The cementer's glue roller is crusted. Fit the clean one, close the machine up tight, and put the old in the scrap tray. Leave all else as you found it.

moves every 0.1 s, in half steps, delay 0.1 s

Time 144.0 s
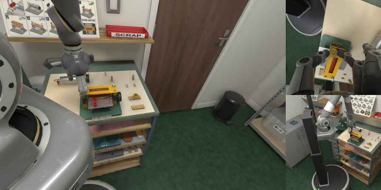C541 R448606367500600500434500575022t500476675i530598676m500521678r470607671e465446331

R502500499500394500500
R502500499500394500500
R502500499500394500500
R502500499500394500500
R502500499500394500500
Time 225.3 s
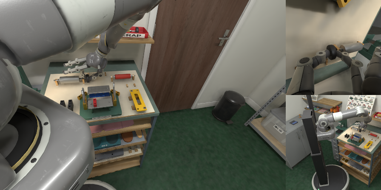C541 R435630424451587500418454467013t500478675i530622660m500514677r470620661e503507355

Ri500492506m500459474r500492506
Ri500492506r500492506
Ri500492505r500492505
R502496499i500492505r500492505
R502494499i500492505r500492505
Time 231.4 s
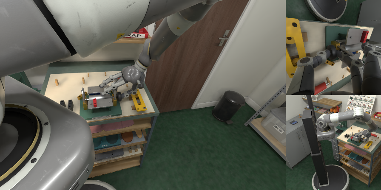C541 R488624384452586485418450474012t500479674i530595677m500514678r470594676e532493326

R499500498500500500500t500513495m500476488
Rt500499500m500499500
Rt500498500m500501500
Rt500497500m500502500
R500502500t500497500m500502499
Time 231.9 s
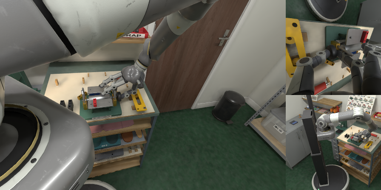C541 R488624384452587485417450474017t500477675i530595677m500517679r470594676e532493326

R500496500t500492500i500509496m500511499r500509496
R499474498t500480501i500517491m500522499r500517491
R496448498500502500500t500475501i500517490m500526500r500517490
R486422496500510497500t500483501i500514491m500518501r500516489
R475404492501518494500t500493500i500512491m500508500r500514489
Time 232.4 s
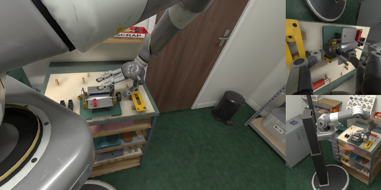C541 R487613384452587487416451477065t500455676i530613667m500542678r470613666e531484323

R457404486502528490500i500510491m500502500r500511491
R438414481503540487500i500507493
R421438477500550484500i500505496
R412458474498556481500r500502499
R416478476496554483500
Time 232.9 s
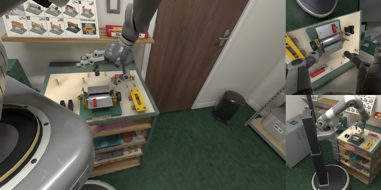C541 R472594379462592503408462508068t500454676i530625657m500544678r470624657e519460314

R425490478496550485500
R435496481495544488500
R442500483495538488500e409466515
R446504485494534489500e417476516
R449506485494534492500e417482516
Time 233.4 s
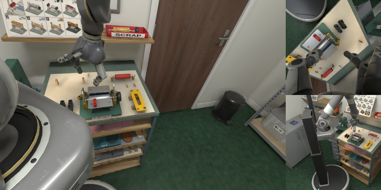C541 R452593373480597512417476551067t500454676i530624658m500544678r470625657e486441318

R449506488494534492500i500501499e416486515
R449510488492532491500e419492518
R449514488492532491500e422498518
R450514487492534491500e424502518
R447522486491536492500e424510524
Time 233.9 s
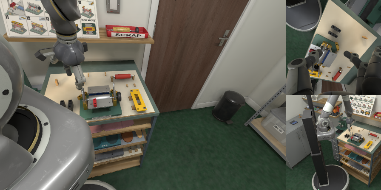C541 R439596370490599511435485574067t500454676i530624658m500544678r470625657e468439321

R439538485488540492500e422524538
R435554484488542492500e426538548
R443574487489538493500
R457586489492530496500
R474580493496518498500
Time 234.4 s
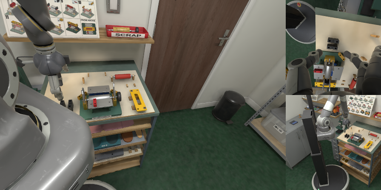C541 R424611366499600502465498594067t500454676i530623658m500544678r470625657e448448333

R489560496499508498500
R497532497
R502508499501500502500
hold
hold
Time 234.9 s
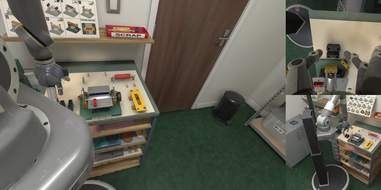C541 R421621365500600500471500596067t500454676i530623658m500544678r470625657e439458341

R498526501
R498550501
R501552502
R500540500500502500500
R502522499
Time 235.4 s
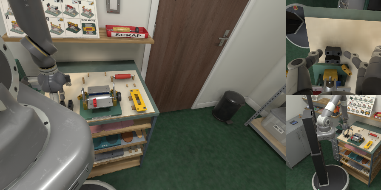C541 R421632365500600500472500596067t500454676i530623658m500544678r470625657e434466346

R502508499
hold
hold
Rt500504500m500496500
Rt500505500m500495500
Rt500505500m500495500
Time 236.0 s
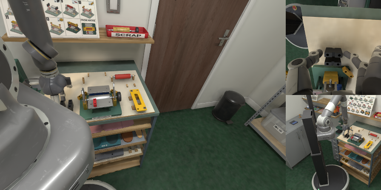C541 R421633365500600500472500596062t500456676i530623658m500542678r470625657e434467347

Rt500505500m500495500
Rt500505500m500495500
Rt500505500m500495500
Rt500505500m500499500
Rt500505499i500500499m500492498r500499501
Rt500510498i500497503m500482496r500495504
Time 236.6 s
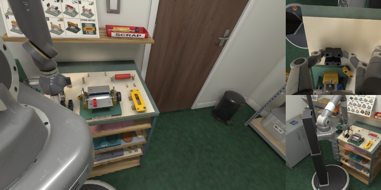C541 R422633365500600500472500596053t500461676i530623658m500538678r470625657e434467347

Rt500515496i500493506m500474493r500492507
Ri500492506m500476493r500493506
Rt500517496i500491506m500475493r500492506
Ri500493505r500491506
R500498500i500492505r500493505
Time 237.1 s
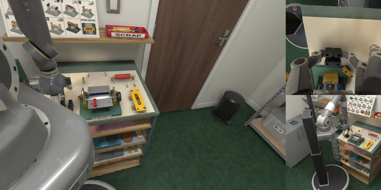C541 R421633365500600500472500596050t500462676i530613667m500535678r470616665e434467347

R500496500i500492505r500492505
R500492500r500492505
R500474500i500494503
R500452500r500495503
R506424501i500496502
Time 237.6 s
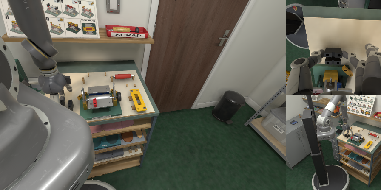C541 R421629366500600500472500596050t500462676i530602673m500535678r470603673e436462344

R513404503i500496502
R521396503
R532398507
R549408512i500497501
R565422514
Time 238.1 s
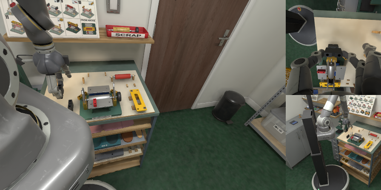C541 R427602367500600501472499596050t500462676i530597676m500535678r470600674e452443328

R583446520
R590476522
R565512516498498501500
R533536509
R511530504
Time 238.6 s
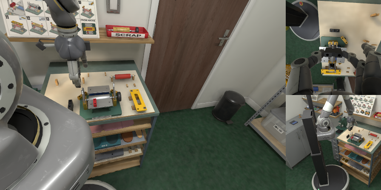C541 R446594371499600500471500596050t500462676i530595676m500535678r470600674e464440324

hold
hold
hold
hold
hold
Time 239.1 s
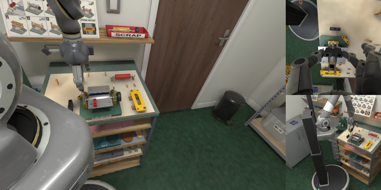C541 R447598372500600500471500596050t500462676i530595676m500535678r470600674e464442327

hold
hold
R501500502
hold
hold
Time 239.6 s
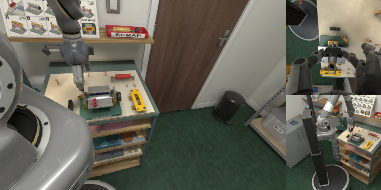C541 R447598372500600500471500596050t500462676i530595676m500535678r470600674e464442327

hold
R499508498
R499516498
R500512497
R500504500
hold
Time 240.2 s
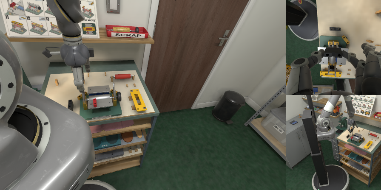C541 R447600372500600500471500596050t500462676i530595676m500535678r470600674e464444328

hold
R500516500
R500534500
R500544500
R500548500
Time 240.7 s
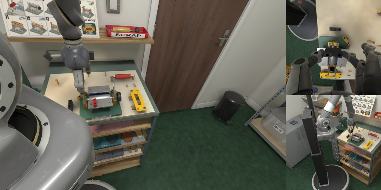C541 R447605372500600500471500596050t500462676i530595676m500535678r470600674e462448333

R500548500502502499500
R502546499
R500540500
R500530500
R502514499
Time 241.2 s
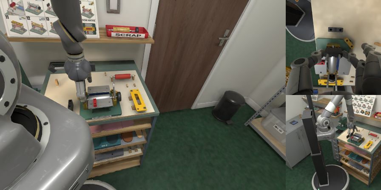C541 R447617372500600500472500596050t500462676i530595676m500535678r470600674e459455341

hold
R500500500
hold
hold
Rt500512497m500481495
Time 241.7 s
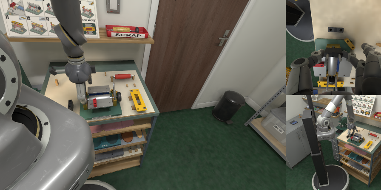C541 R447619372500600500472500596051t500461676i530595676m500536678r470600674e458456342

Rt500504499m500493499
Rt500499500m500501500
Rt500498500m500502500
Rt500497500m500503500
R497498500t500496500m500504500
R486488496t500493500i500515492m500507500r500512493
R468480493i500520489r500514491
R437488487500498500500t500496500i500520488r500512492
R418502482i500515489m500501500r500509493
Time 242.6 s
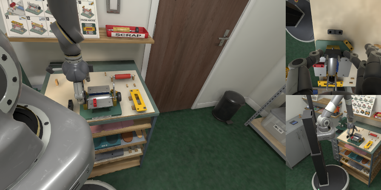C541 R442616371500600501472499596067t500454676i530611668m500544678r470611668e453454340

R436522485i500510492r500509492
R465534492i500507494r500509492
R490526498
Rr500504497
Ri500501499
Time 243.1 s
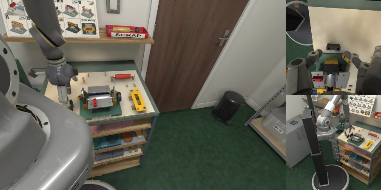C541 R430622368500600500471500596068t500453676i530624658m500544678r470623658e444458342

hold
R500504500
R498524501
R497546500
R500550500
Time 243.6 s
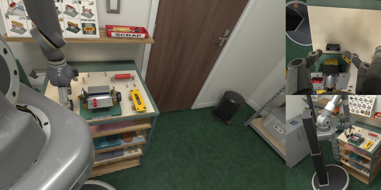C541 R430625368500600500471500596068t500453676i530624657m500544678r470625657e442462345

R502542499
R502524499
hold
hold
hold
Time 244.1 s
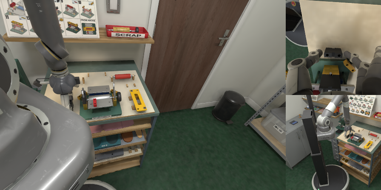C541 R430633368500600500471500596068t500453676i530624657m500544678r470625657e440467348

Rt500504500m500496500
Rt500505500m500495500
Rt500505500m500495500
Rt500505500m500495500
Rt500505500m500495500
Rt500505500m500495500
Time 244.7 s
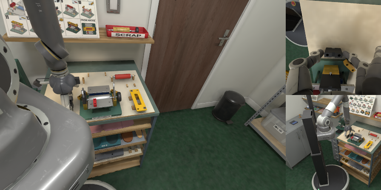C541 R430633368500600500471500596056t500459676i530624657m500538678r470625657e440467348

Rt500505500m500499500
Rt500503500i500499501m500494499
Rt500508498i500494505m500485496r500496503
Rt500514496i500493506m500476493r500492506
Rt500515496i500492506m500476493r500493506
Rt500516496i500492506m500475493r500492506
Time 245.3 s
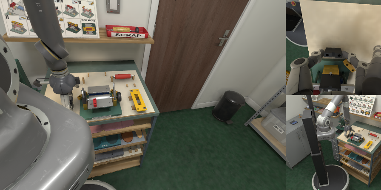C541 R430633368500600500471500596051t500462676i530620661m500536678r470620661e440467348

Ri500492506r500492506
Ri500492505r500492506
R500496500i500492505r500492505
R500492500i500492505r500492505
R500474500i500492505
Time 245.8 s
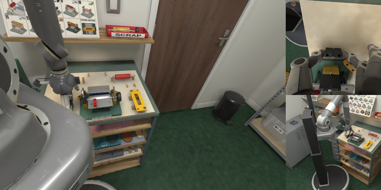C541 R430632368500600500471500596050t500462676i530607670m500535678r470607670e440466348

R500452500i500492504r500494503
R500424500
R503404500
R515396503i500497501r500496502e560426438
R529400507e567436437
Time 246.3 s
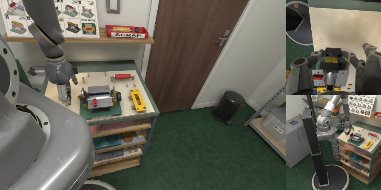C541 R430616368500600501471499596050t500462676i530597675m500535678r470600674e446454339

R554414515e565450444
R575436519r500497501
R592460523
R602480527
R607494529
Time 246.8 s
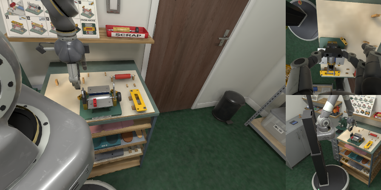C541 R446596372500600501471499596050t500462676i530595676m500535678r470595676e463441325

R604500529
R602500527
R600500527
R578512519
R549520512
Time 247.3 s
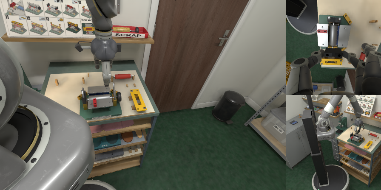C541 R477595381500600500471500596050t500462676i530595676m500535678r470595676e482445326

R521514506
R505504503
hold
hold
R499508498
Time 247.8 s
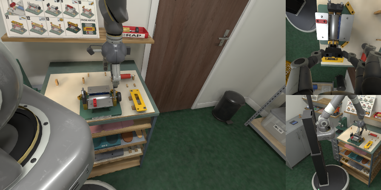C541 R481598382500600500471500596050t500462676i530595676m500535678r470595676e483447327

R499516498
R500512500
hold
hold
hold
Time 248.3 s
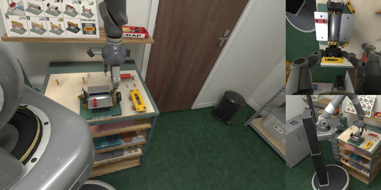C541 R481600382500600500471500596050t500462676i530595676m500535678r470595676e483448329

R500518500
R500534500
R500544500
R500548500
R499550498
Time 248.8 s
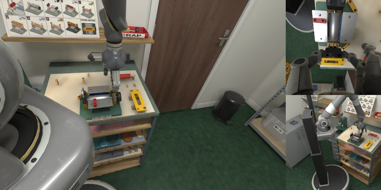C541 R481607382500600500471500596050t500462676i530595676m500535678r470595676e484452333

R500546500
R501538502
R500528500
R499516498
hold
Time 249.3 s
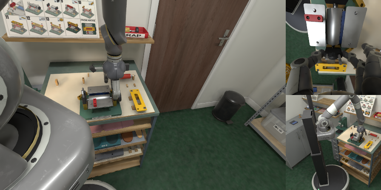C541 R481619382500600500471500596050t500462676i530595676m500535678r470595676e484460341

hold
Rt500512498m500482496
Rt500504499m500494499
Rt500499500m500501500
Rt500498500m500502500
Rt500497500m500503500
R502496499t500496500m500503500
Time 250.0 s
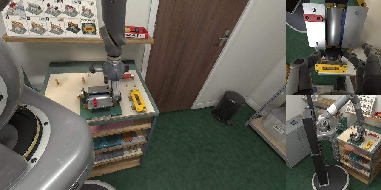C541 R481619382500600500471500596055t500460676i530595676m500538678r470595676e484460341

R502478499t500493500i500514493m500506500r500515492
R500456503i500520489r500517491
R501436514t500496500i500519488r500519488
R503428532i500515489r500516489
R507450562i500511492r500512490
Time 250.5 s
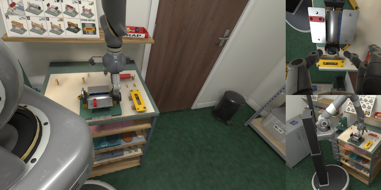C541 R482608384500600501471499596067t500454676i530615665m500544678r470614666e484454336

R509480586i500507494r500508494
R510500600i500503497
R508506602i500503497r500502498
R509508599i500503497
R510510598
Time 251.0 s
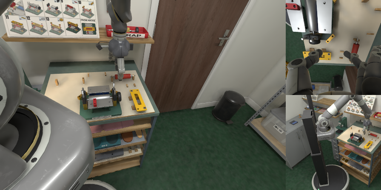C541 R484604411500600500471500596067t500453676i530621660m500544678r470624657e485464343

R510516598i500503497
R511524595i500503497
R510534588i500503497
R508544579
R506550555i500503497
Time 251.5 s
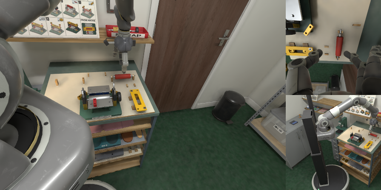C541 R486612436500600499471501596067t500453676i530618663m500544678r470624657e484486356

R502546527i500503497
R502526509i500503497
hold
R502500499i500505496
hold
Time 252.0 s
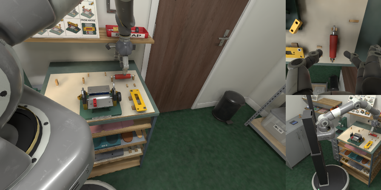C541 R487618440500600500471500596067t500453676i530616664m500544678r470624657e483493359

R500504500t500504500i500509493m500496500
R500516500t500512500m500489500
R499532498t500504500i500503497m500494500r500499501
R500546500t500502500i500502498m500498500r500501500
R500552500t500505500m500496500
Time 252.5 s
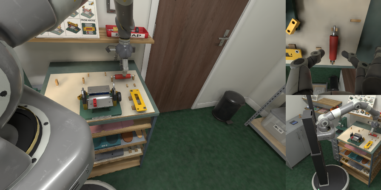C541 R487625440500600500471500596054t500459676i530624657m500537678r470624657e483497360

R500546500t500505500
R500532500t500505500
R500514500t500505499i500499501m500493498r500498502
Rt500510498i500494505m500484496r500495505
Rt500501500i500501500m500501500r500499500
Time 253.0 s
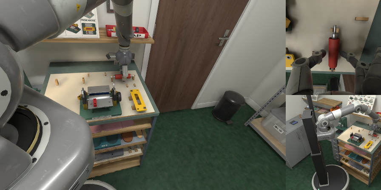C541 R487632440500600500471500596041t500466675i530624657m500530677r470624657e483503362

Rt500498501m500506502r500501499
Rm500509502r500503497
Ri500501499m500503501
hold
Rt500505500m500495500
hold
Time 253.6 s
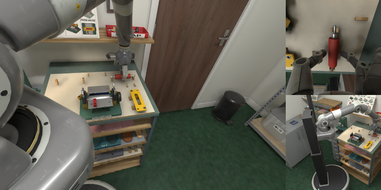C541 R487632440500600500471500596044t500466676i530624657m500533678r470624657e483503362

Rt500505500m500495500
Rt500505500m500495500
Rt500505500m500495500
Rt500505500m500495500
Rt500501500m500499500
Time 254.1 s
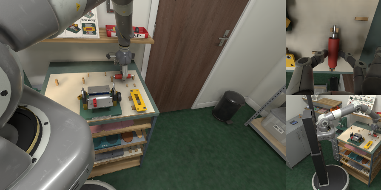C541 R487632440500600500471500596029t500473676i530625657m500525678r470624657e483503362

Rt500506498i500497503m500490497r500497503
Rt500512496i500493506m500482493r500493506
Rt500516494i500493506m500477491r500493506
Ri500492506r500492506
Rt500516494i500492506m500477491r500492506
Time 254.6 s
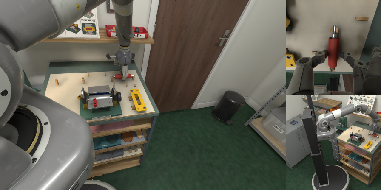C541 R487632440500600500471500596026t500474675i530617663m500523678r470617663e483503362

Rt500515495i500492506r500492506
Ri500492505r500492505
Ri500492505r500492505
R500496500i500492505r500492505
R500488500i500492505r500492505
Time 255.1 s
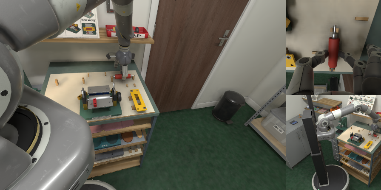C541 R487632440500600500471500596026t500475675i530606671m500523678r470606671e483503362

R499470498
R496448493
R492424478
R488408460
R484404449
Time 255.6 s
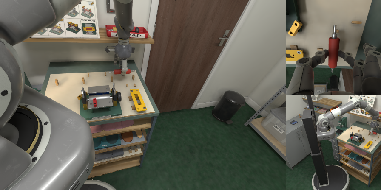C541 R485619437500600501471499596025t500475675i530599675m500523678r470599675e483492359

R480408441e500404453
R478416438
R476426429
R471442418
R467462406
